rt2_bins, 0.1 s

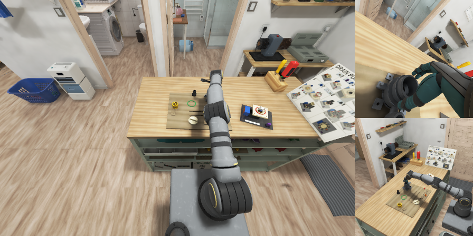R 710 -105 82, 0 0 -100, 83 -56 0, 66, tips 12 0 105, 20 78 105, 5 79 105. Base. Head 0 53. Camera 15 159 678, 60 0 -80, 0 -100 0

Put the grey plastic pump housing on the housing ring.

0 128 128 128 128 128 128 48 128 128 128 128 128 128 128 128 128 128 128 128 128 128
